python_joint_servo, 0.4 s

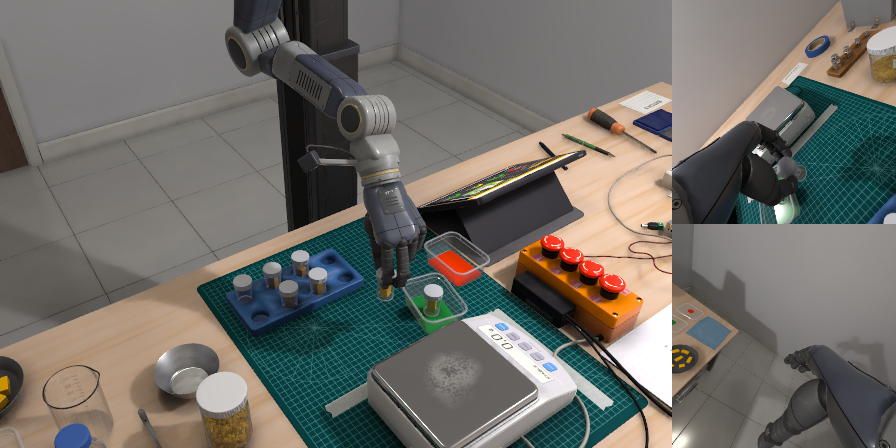R joints 10 84 -67 85 47 -97 62, 553 3 1233, 0 0 -100, 100 0 0, 96, tips 15 -12 123, 21 106 124, 4 106 125, -13 107 122, -28 104 102. L joints 72 -23 23 103 25 -46 -26, 69 494 867, 0 3 -100, -24 -97 -3, 25, tips 15 -27 124, 24 -67 125, 6 -68 125, -10 -41 57, -21 -40 53. Torso joints 742. Camera 526 1062 1516, -43 -67 -61, -83 55 -1
right.servo_j([0.179, 1.473, -1.168, 1.480, 0.813, -1.701, 1.089])
right.gripper.move(0.096)
right.move_thumb(0.015, -0.012, 0.123)
right.move_index(0.021, 0.106, 0.124)
right.move_middle(0.004, 0.106, 0.125)
right.move_ring(-0.013, 0.107, 0.122)
right.move_little(-0.028, 0.104, 0.102)
left.servo_j([1.257, -0.398, 0.404, 1.798, 0.437, -0.797, -0.458])
left.gripper.move(0.025)
left.move_thumb(0.015, -0.027, 0.124)
left.move_index(0.024, -0.067, 0.125)
left.move_middle(0.006, -0.068, 0.125)
left.move_ring(-0.010, -0.041, 0.057)
left.move_little(-0.021, -0.040, 0.053)
torso.move(0.742)

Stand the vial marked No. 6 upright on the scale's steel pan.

left.servo_j([1.228, -0.121, 0.478, 1.791, 0.320, -1.053, -0.426])
left.gripper.move(0.010)
left.move_thumb(0.016, -0.041, 0.120)
left.move_index(0.023, -0.060, 0.123)
left.move_middle(0.006, -0.061, 0.123)
left.move_ring(-0.011, -0.042, 0.056)
left.move_little(-0.021, -0.041, 0.052)
